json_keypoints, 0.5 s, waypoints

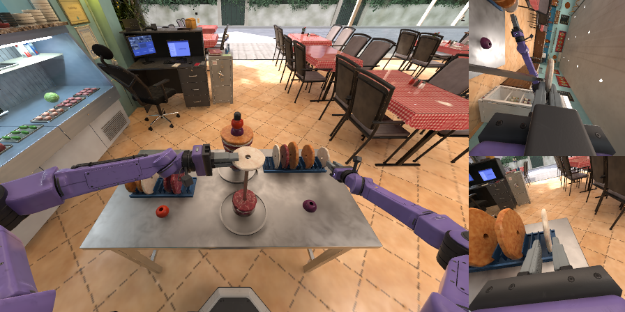R 693 -515 102, 93 1 -37, 1 -100 0, 23. L 471 0 368, 7 -100 0, 1 0 100, 9. Base. Head 0 45. Camera 132 0 718, 71 0 -70, 0 -100 0
{"right": {"points": [581.7, -516.4, 147.1, 692.7, -493.3, 102.3, 693.3, -536.7, 102.4]}, "left": {"points": [461.7, 119.4, 367.5, 470.7, -0.2, 382.5, 470.5, -0.3, 353.3]}, "base": [0.0, 0.0, 0.000], "head": [0.002, 0.781]}

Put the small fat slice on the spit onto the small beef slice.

{"right": {"points": [581.8, -516.4, 147.1, 692.8, -493.3, 102.3, 693.4, -536.7, 102.4]}, "left": {"points": [462.9, 119.9, 193.7, 471.8, 0.3, 207.4, 471.6, 0.2, 181.0]}}
